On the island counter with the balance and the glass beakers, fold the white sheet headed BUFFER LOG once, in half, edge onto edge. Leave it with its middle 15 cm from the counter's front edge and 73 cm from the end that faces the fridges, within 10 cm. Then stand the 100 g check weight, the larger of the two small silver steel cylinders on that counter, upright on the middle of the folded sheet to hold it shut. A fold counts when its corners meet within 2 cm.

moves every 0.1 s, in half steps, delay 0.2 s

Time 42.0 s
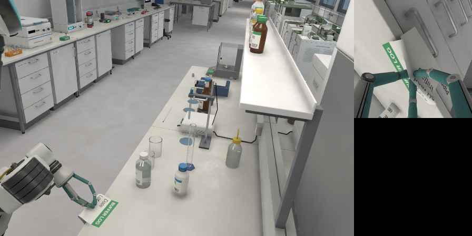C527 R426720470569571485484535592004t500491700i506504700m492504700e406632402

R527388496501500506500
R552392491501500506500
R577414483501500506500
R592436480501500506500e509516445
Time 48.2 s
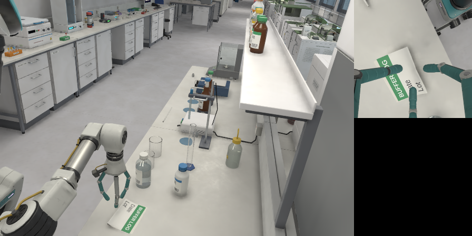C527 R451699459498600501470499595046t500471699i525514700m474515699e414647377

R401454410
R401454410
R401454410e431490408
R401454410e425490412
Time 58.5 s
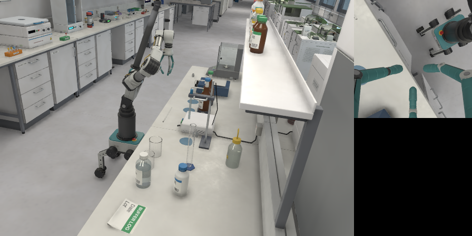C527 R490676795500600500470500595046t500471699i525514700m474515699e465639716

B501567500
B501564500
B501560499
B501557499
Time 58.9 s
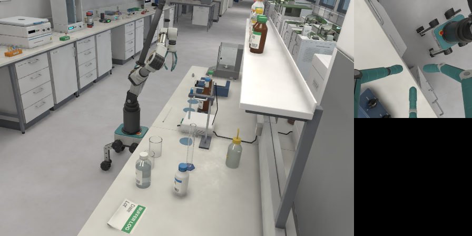C527 R497676823500600500470500595046t500471699i525514700m474515699e472639744

B501553499
B501549500
B501545500
B500541500
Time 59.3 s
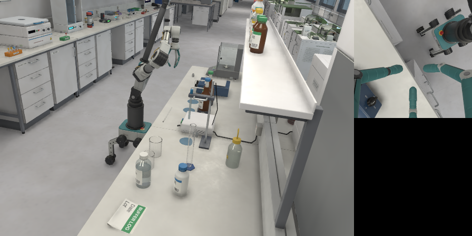C527 R503676847500600500471500596046t500471699i525514700m474515699e477640768

B500536499
B500531500
B501526500
B501521500
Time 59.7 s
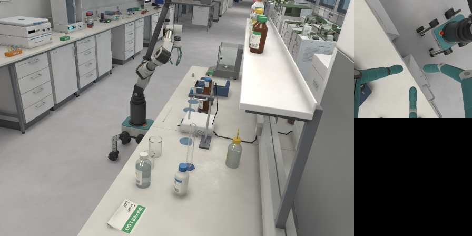C527 R506677862500600500471500596046t500471699i525514700m474515699e481640785

B501516500
B500511500
hold
hold
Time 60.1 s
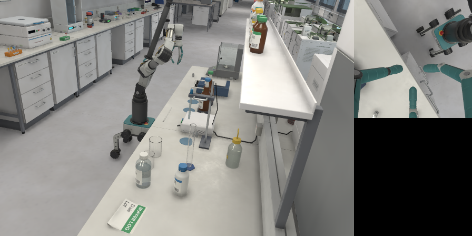C527 R509676873500600500471500596046t500471699i525514700m474515699e483640793

hold
hold
hold
hold
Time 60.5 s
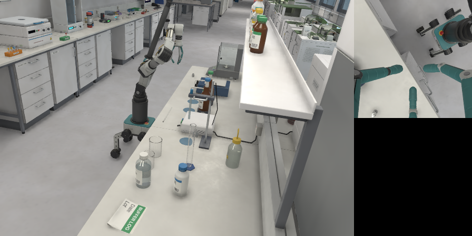C527 R509676874500600500471500596046t500471699i525514700m474515699e483640795

R522502532
R543506560
R568510589
R581512605e575488582
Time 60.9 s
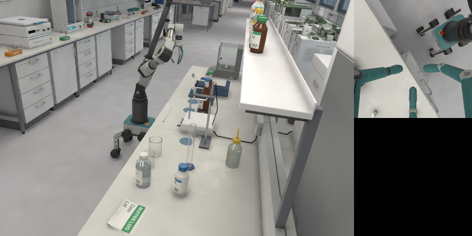C527 R509676874500600500471500596046t500471699i525514700m474515699e484639796

R585512611e574488590
R585512611501498498500e572492595
R585514611e567498596
R585520610e565504597
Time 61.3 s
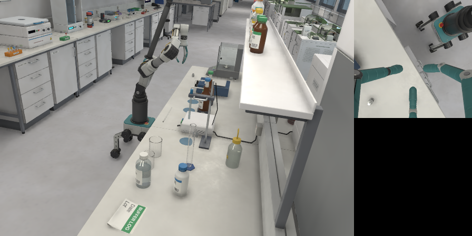C527 R522679890499600500471500596046t500471699i525514700m474515699e496636809

R584530607e563512596
R582542602e560520593
R573566592e556532576
R565588575e552540559
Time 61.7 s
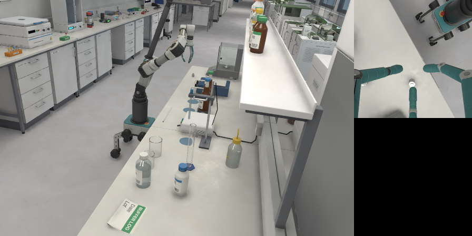C527 R537682908499600500470500595046t500471699i525514700m474515699e507636827

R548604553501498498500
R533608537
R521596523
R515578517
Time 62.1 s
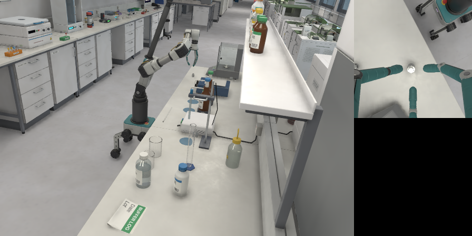C527 R549695921499600500470500595046t500471699i525514700m474515699e516641838

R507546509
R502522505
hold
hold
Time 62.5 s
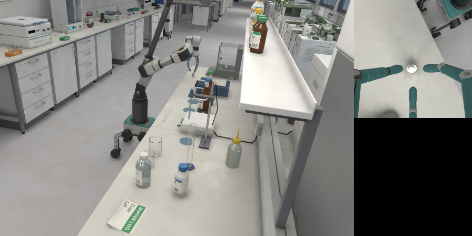C527 R552709924500600500469500595046t500471699i525514700m474515699e521649839

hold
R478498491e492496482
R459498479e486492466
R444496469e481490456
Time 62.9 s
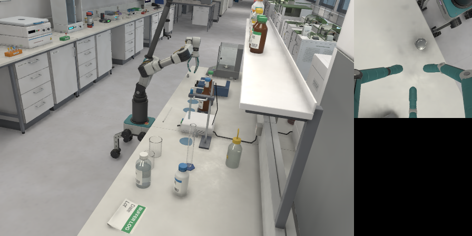C527 R552710924500600500469500595046t500471699i525514700m474515699e521649839

R441496465e482494454
R447498470e482494458
R458498477e487496469
R473498487e492498482
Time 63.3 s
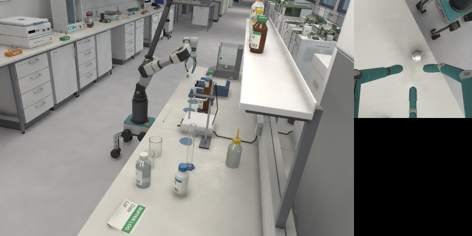C527 R545710920500600500469500595046t500471699i525514700m474515699e518647833

Re497502490
hold
hold
hold
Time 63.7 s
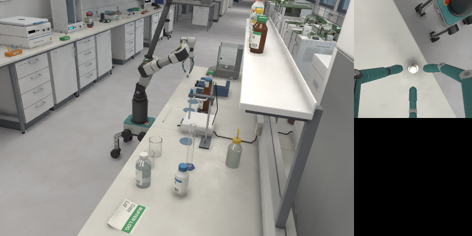C527 R539710917500600500469500595046t500471699i525514700m474515699e516646829

hold
R497502503
R495506502
R493510501
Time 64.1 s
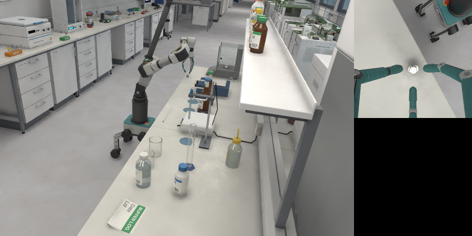C527 R539710916500600500469500595046t500471699i525514700m474515699e516646829

R494512500
R496512500
R497512501
R497512503
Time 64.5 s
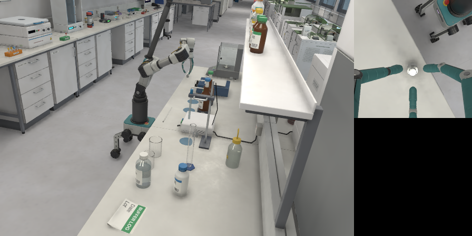C527 R539712916500600500469500595046t500471699i525514700m474515699e516647828

R497512503
R497514503
R497514501
R497514501
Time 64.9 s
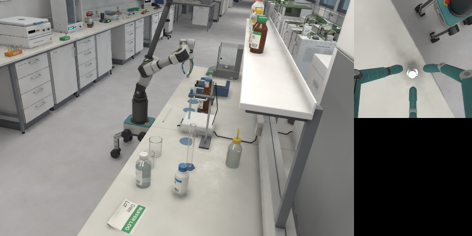C527 R538714916500600500469500595046t500471699i525514700m474515699e517648828

R499514502
R499514502
R499514502
R499512502
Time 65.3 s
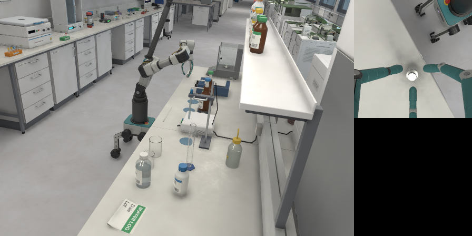C527 R538717916500600500469500595046t500471699i525514700m474515699e517649828

hold
hold
hold
R497498503i499500499
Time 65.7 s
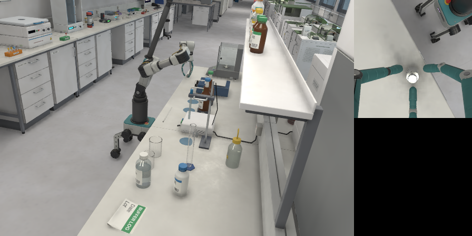C527 R538719916500600500469500595046t500471699i525514700m474515699e518650827

Rt500505500i494497499m505497500
R497498501t500511500i490494500m509495500
Rt500511500i491495500m510495500
Rt500511500i490495500m510494500
Rt500501500i499499500m501500500
Rt500505497i491494496m507495496
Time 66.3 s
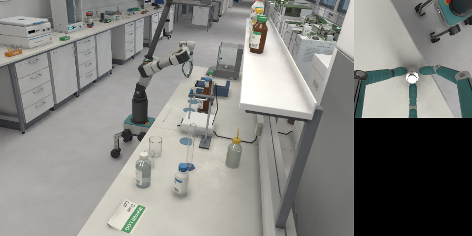C527 R538719916500600500469500595026t500481699i516509699m483510699e518650827

Rt500513494i482489492m517490492
Rt500517493i478487490m521488491
Ri479488491
Rt500515495
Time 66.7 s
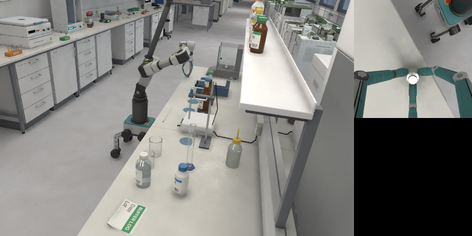C527 R538719916500600500469500595020t500484698i514508699m485508698e518650827

R497482503
R499452504t500514496
R499416504e483468506
R499384504e475452514
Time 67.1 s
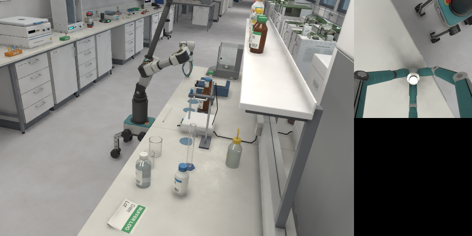C527 R538719916500600500469500595019t500485697i513508699m486508698e518650827

R496368505e471446519
R494358504e473446526
R484364507e472448527
R473374509e470450527
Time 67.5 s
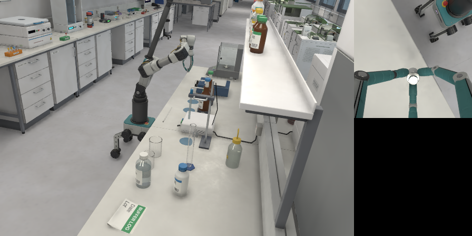C527 R538702916500600500469500595019t500485698i513508699m486508698e514643829

R461394512e470454522
R454420514
R461448512
R474474507
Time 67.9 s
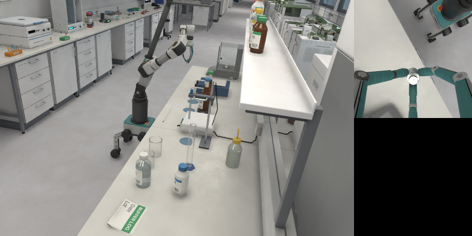C527 R536683917500600500469500595019t500485698i513508699m486508698e509634833

R488488504
hold
Ri479487490m521490491
R499498504
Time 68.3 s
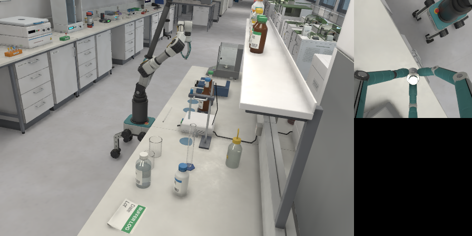C527 R530675918500600500469500595019t500485698i513508699m486508698e506631835

hold
B500497500
B500492500
B500486500
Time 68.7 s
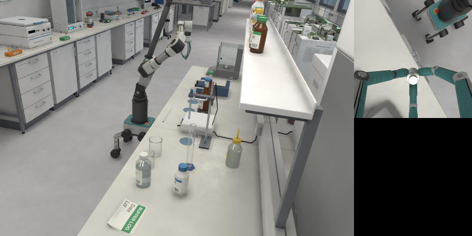C527 R530675918500600500469500595019t500485698i514508698m486509698e506630835

B500480500
B500475500
B500470500
B500465499
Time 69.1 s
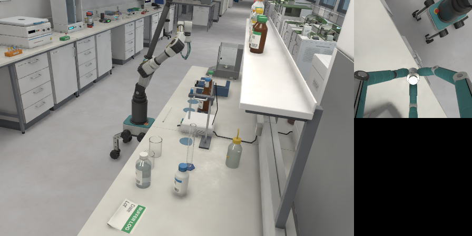C527 R529675915500600500469500595019t500485698i514508698m486509698e505631830

B501460499
B501455499
B500451500
B500446500
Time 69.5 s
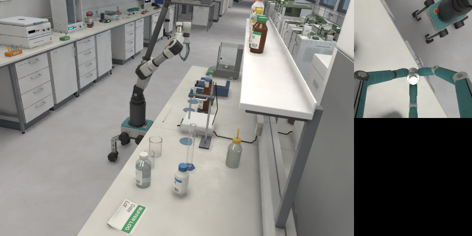C527 R526675900500600500469500595019t500485698i514508698m486509698e501631815

B500442499
Ri478488490m520489492 B500439499
B500436499
B501433499
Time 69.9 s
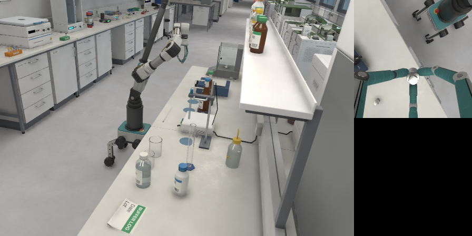C527 R522675881500600500469500595019t500485698i514508698m486509698e497631794

B501430499
B500427499
B500425499
B500424499
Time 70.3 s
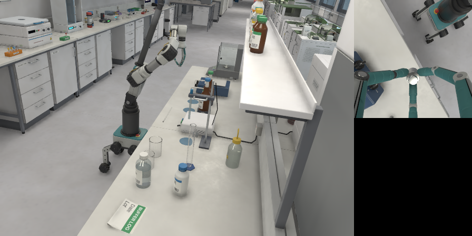C527 R515675850500600500470500595019t500484698i513508698m486508698e490631766

B501424499
B501424500
B501423499
B500423499
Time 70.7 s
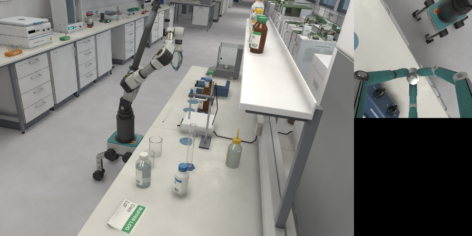C527 R508675819500600500470500595019t500484698i513508698m486508698e483631735

B500424499
B500425499
B500427499
B500429499
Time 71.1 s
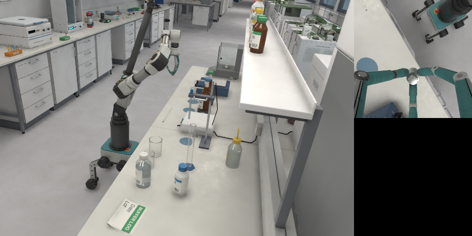C527 R501675787500600500470500595019t500484698i513508698m486508698e476631704

B501431499
B501434499
B500437500
B500440500
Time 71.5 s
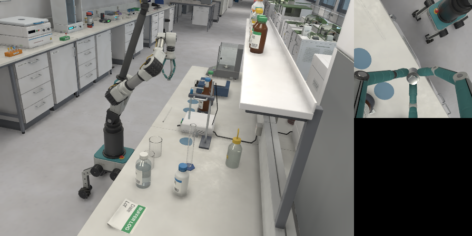C527 R494675757500600500470500596019t500484698i513508698m486508698e469631674

B500444499
B501448499
B500452499
B500457500
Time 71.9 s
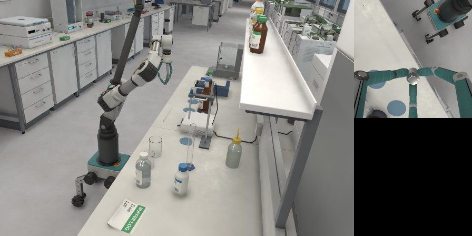C527 R488675732500600500470500596019t500484698i513508698m486508698e463630650

B500462500
B501468500
B500473499
B500478499
